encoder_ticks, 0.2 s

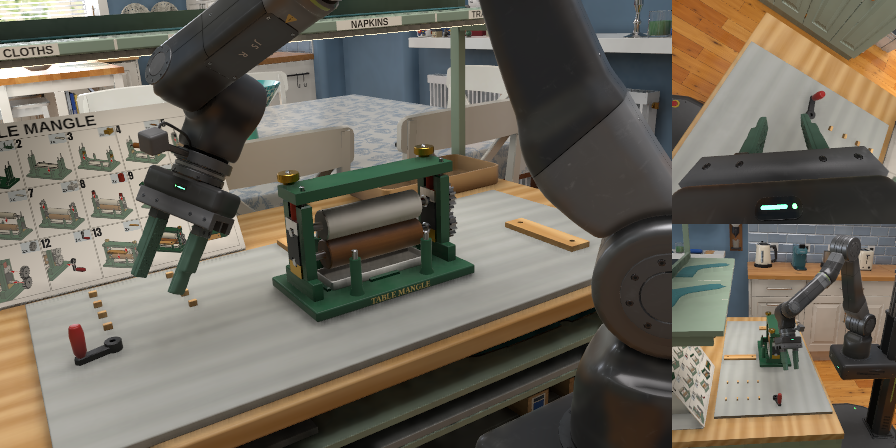R joints -35 35 83 36 53 70, 470 345 902, -8 51 -85, 83 51 23, 47. Torso joints 376. Base. Camera -240 480 1184, 84 -44 -32, -49 -87 -7
1655,2442,2993,2454,2653,2840,47,376,0,0,2048

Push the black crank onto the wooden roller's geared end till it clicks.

1648,2494,2925,2441,2674,2965,41,376,0,0,2048
